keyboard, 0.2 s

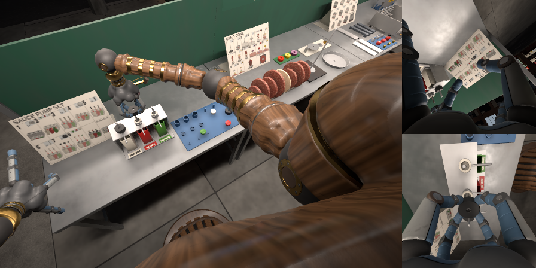R -343 692 562, 1 100 0, -30 0 -96, 45, tips 0 -33 179, 32 0 179, 0 32 179, -33 0 179. L -638 691 192, -38 66 65, -86 0 -50, 57, tips 0 39 179, 146 0 158, 0 -38 179, -145 0 158. Base. Camera 1773, 0 86 52, 100 0 0

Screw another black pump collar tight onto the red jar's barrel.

R> a6 f11 x15
